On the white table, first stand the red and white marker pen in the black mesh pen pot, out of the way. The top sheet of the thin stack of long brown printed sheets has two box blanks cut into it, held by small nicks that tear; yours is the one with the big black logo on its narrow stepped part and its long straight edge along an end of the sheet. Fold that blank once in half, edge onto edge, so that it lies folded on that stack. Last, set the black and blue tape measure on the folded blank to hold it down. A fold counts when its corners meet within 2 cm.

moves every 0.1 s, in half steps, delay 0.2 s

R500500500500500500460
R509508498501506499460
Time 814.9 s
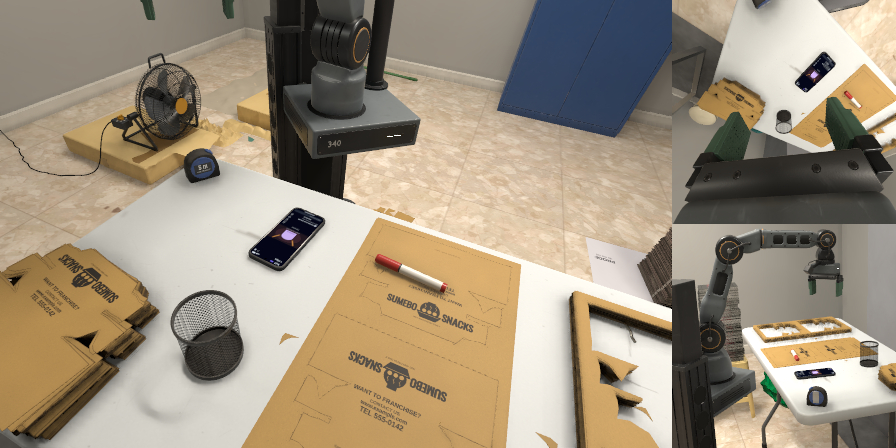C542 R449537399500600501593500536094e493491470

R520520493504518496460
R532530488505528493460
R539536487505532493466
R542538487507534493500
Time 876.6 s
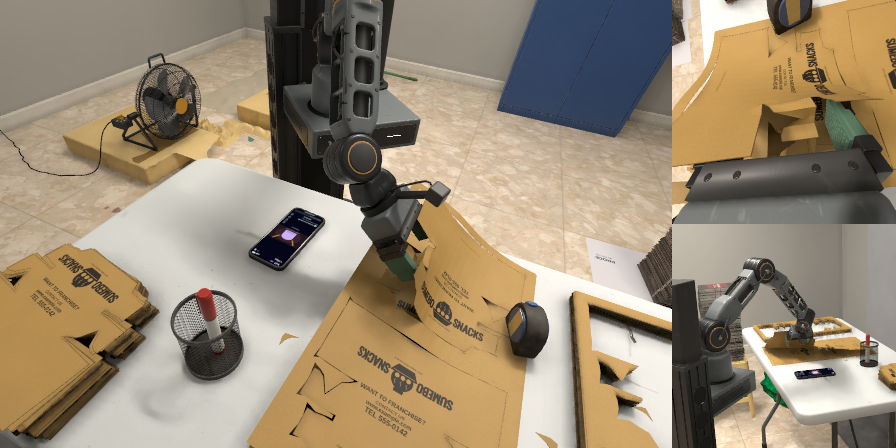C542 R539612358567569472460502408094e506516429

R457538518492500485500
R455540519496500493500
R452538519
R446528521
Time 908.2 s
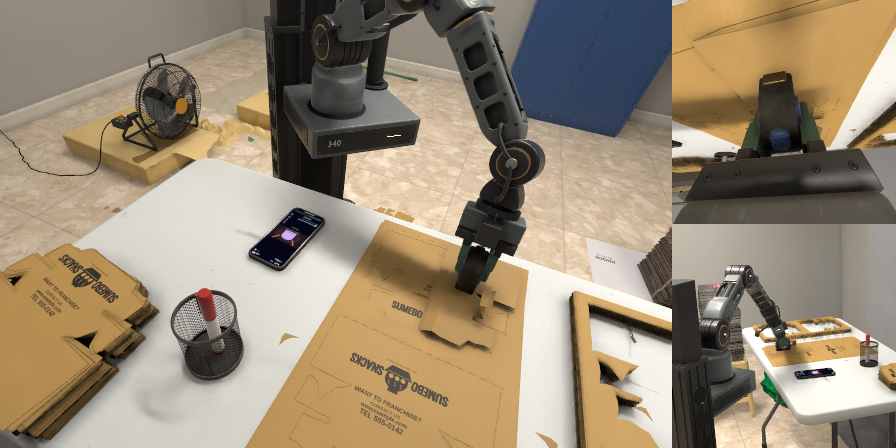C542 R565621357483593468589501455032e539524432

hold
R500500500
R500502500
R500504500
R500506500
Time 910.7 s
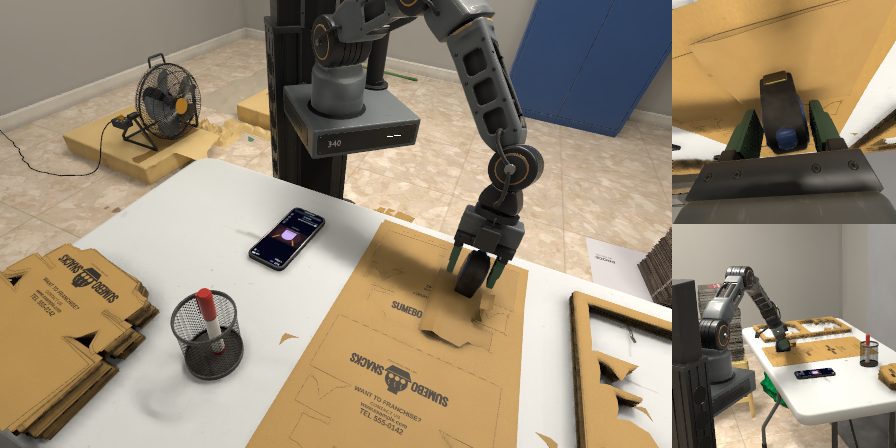C542 R564619355485595472589501454058e537526430

R454498464528498486500
R442508474522498488500
R452526489
R472540498503500497500
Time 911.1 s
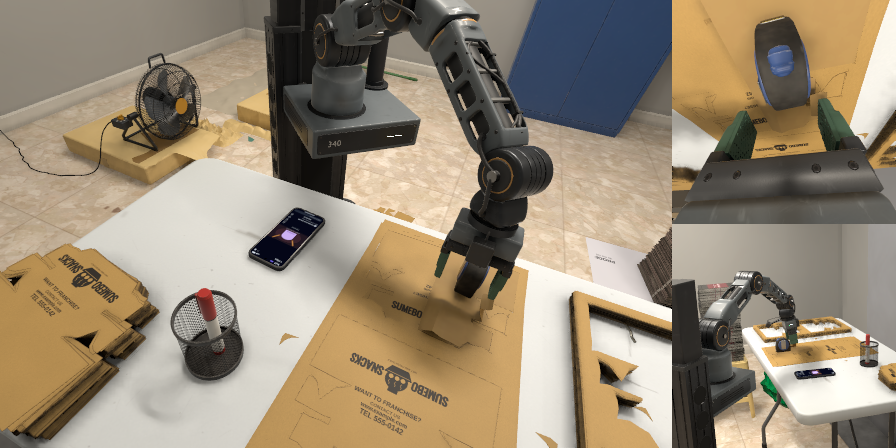C542 R556617348495600492589501455086e530533423

R500532497
R522516491
R532506488
R530502489
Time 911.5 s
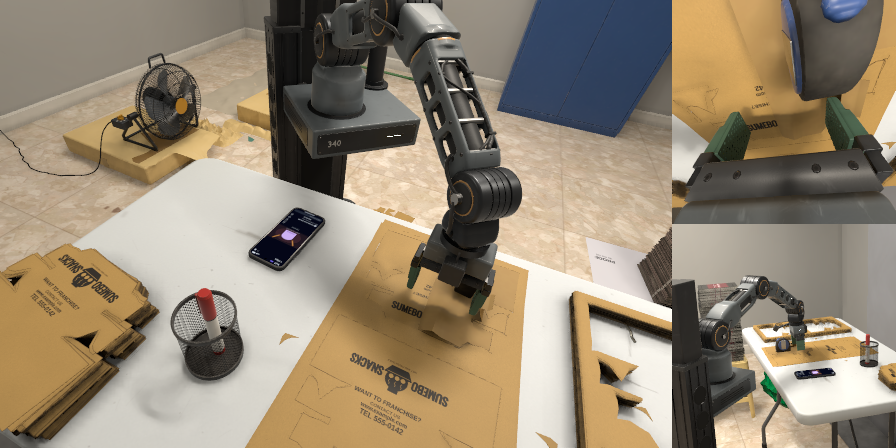C542 R552623346497600495590501455094e530538421

R517500492
R507500496
hold
hold
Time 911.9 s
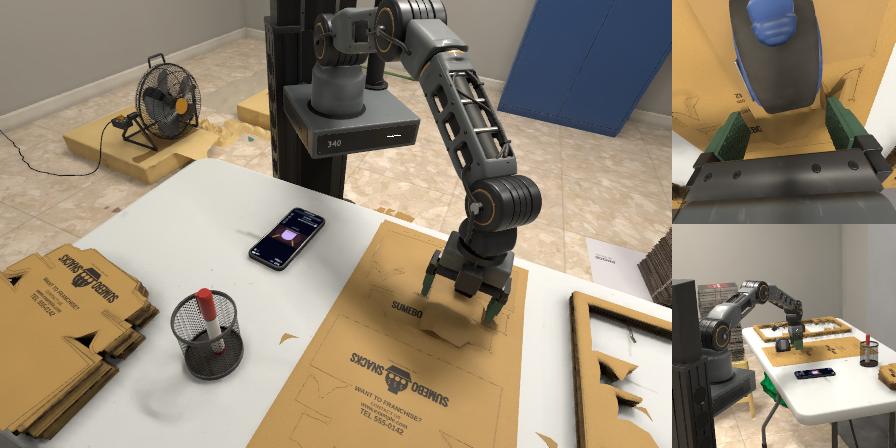C542 R557623344497600495589501455094e532541420

R509504498
R516510494
R516514494
R513514494
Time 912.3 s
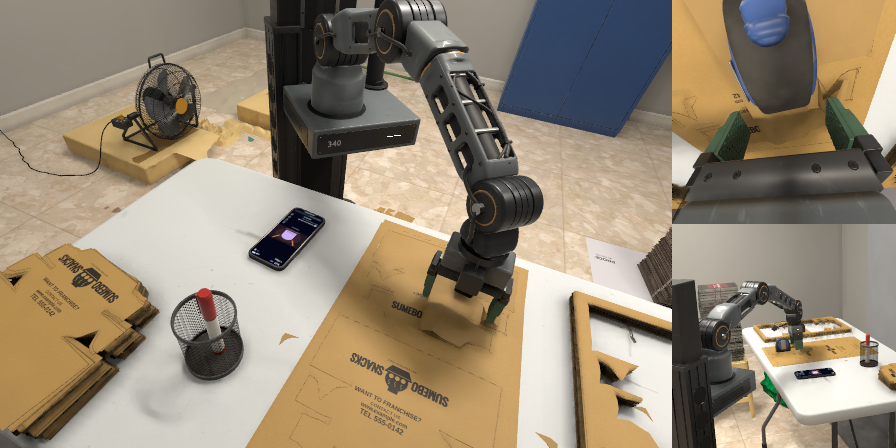C542 R558624344497600495590501455094e533544419

R510514496
R509516498
R506518497
R504516499
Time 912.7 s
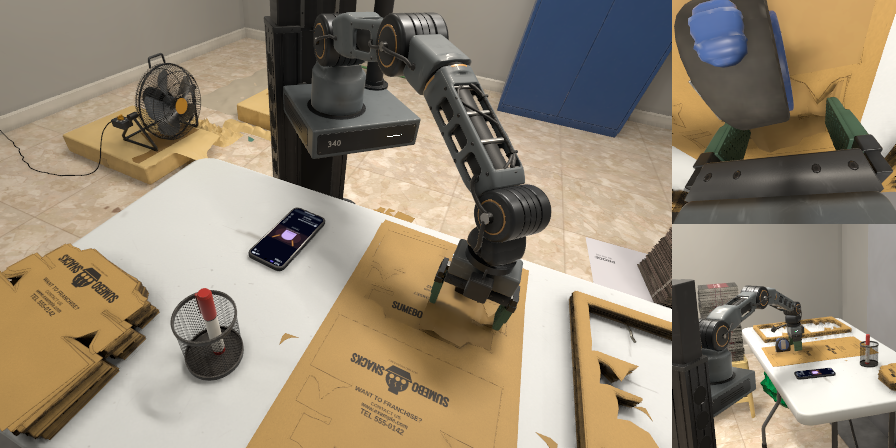C542 R561627342497600495590500455094e534548419

R501512499
hold
hold
R500484500
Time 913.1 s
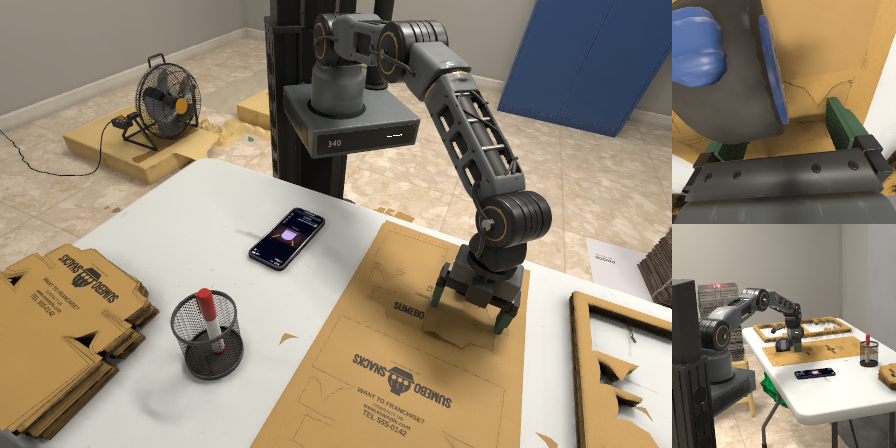C542 R561628342497600495590501455094e534550418

R500458500
R496430501
R490412504
R475410511
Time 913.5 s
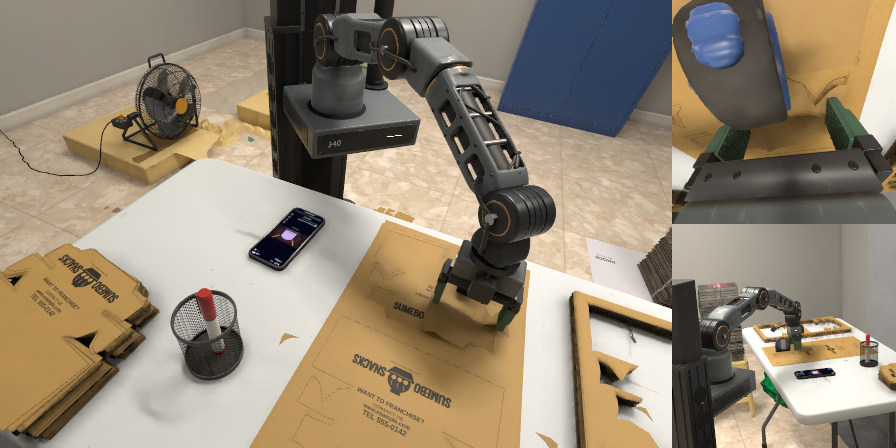C542 R561623342497600495590501455094e534544420

R462418523
R449428533
R441438537501500501500
R436442539
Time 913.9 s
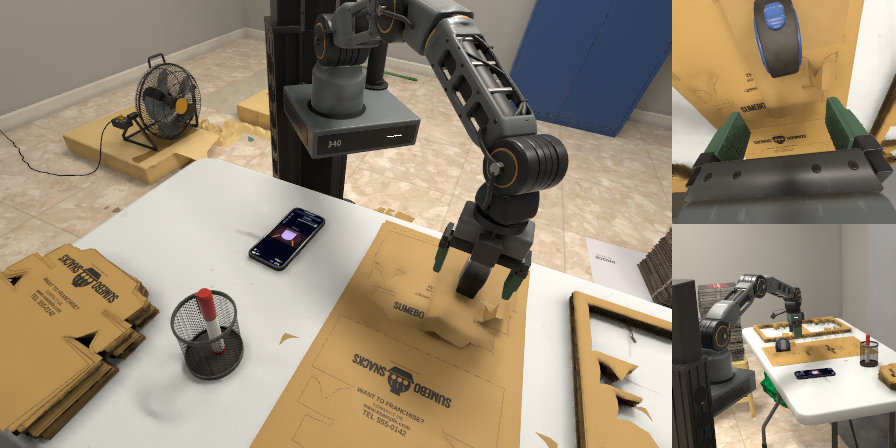C542 R555604346497600494590500455094e529527425

R438444539
R450454534
R465468524
R479484513
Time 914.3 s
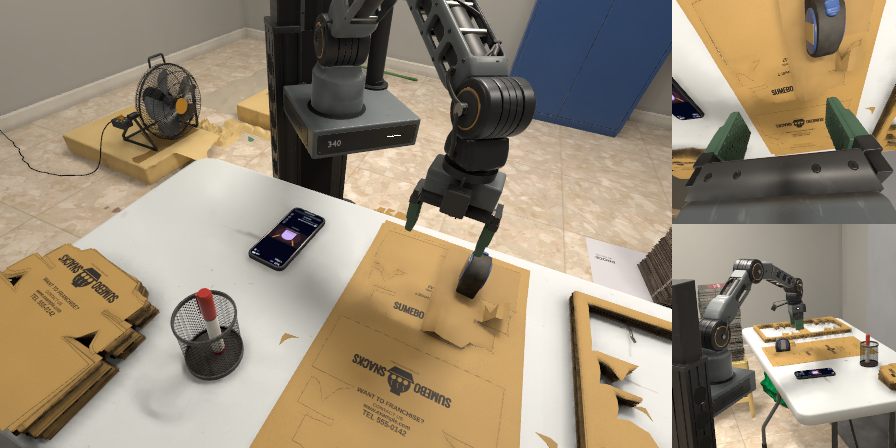C542 R542592354496600494589501455094e522513434

hold
hold
hold
hold
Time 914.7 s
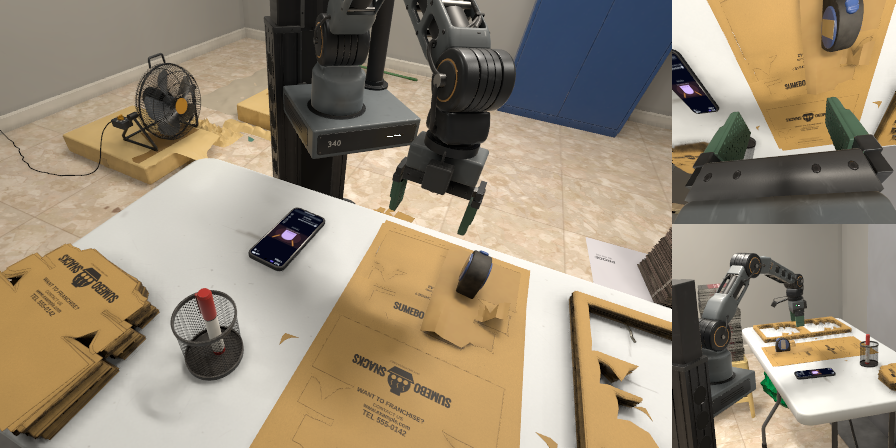C542 R539589357496600495589501455094e520511436

hold
hold
hold
hold
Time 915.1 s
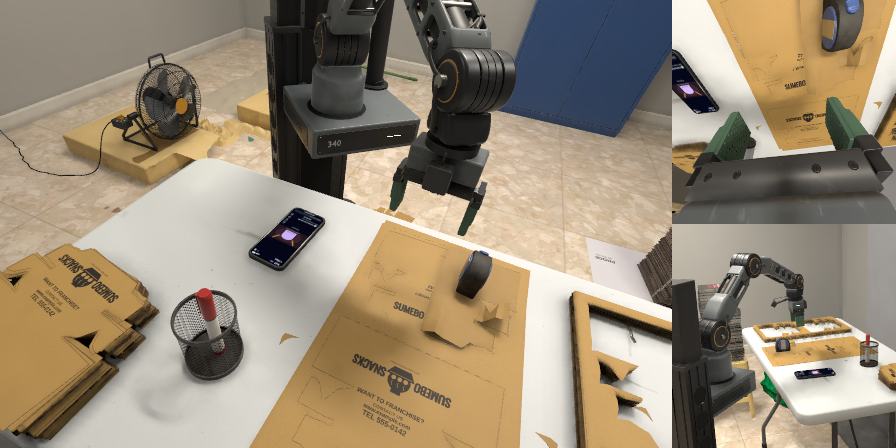C542 R539589357496600495589501455094e520511436

hold
hold
hold
hold
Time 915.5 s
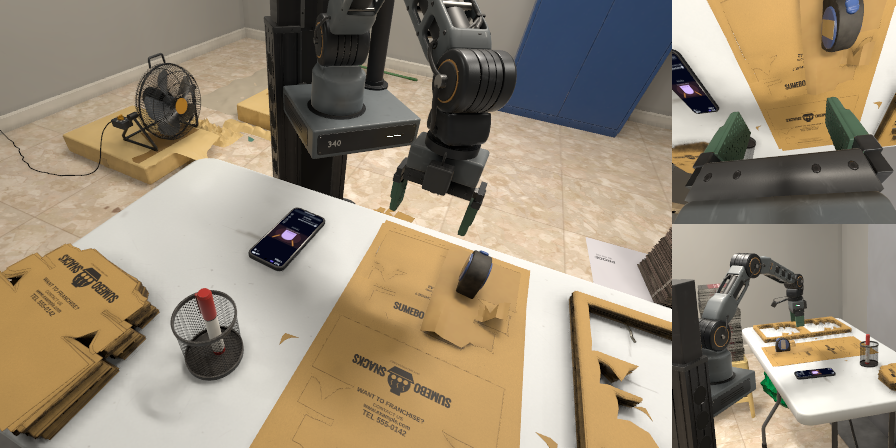C542 R539589357496600495589501455094e520511436

done
